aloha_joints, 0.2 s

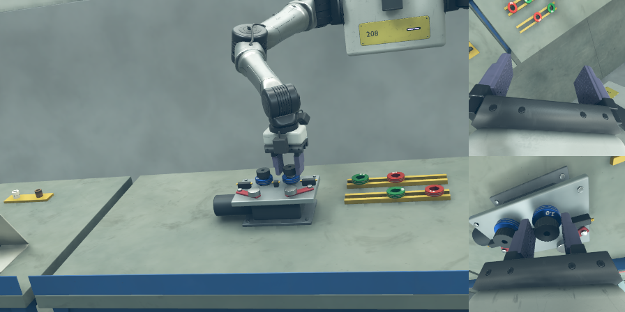R joints 87 29 -105 58 -83 75 -142, 675 -268 113, 0 0 -100, 17 99 0, 41. L joints 91 41 -49 108 103 -99 -147, 474 154 477, 19 -47 -86, -65 -72 25, 94. Torso joints 411. Camera 2086 7 710, -90 -26 -35, -22 96 -16
[1.584, 0.714, -0.851, 1.878, 1.801, -1.722, -2.563, 1.00, 1.525, 0.505, -1.825, 1.005, -1.455, 1.313, -2.482, 0.43, 0.411]

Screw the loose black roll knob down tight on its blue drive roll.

[1.585, 0.714, -0.850, 1.877, 1.801, -1.723, -2.563, 1.00, 1.519, 0.505, -1.811, 1.003, -1.466, 1.325, -2.860, 0.43, 0.411]
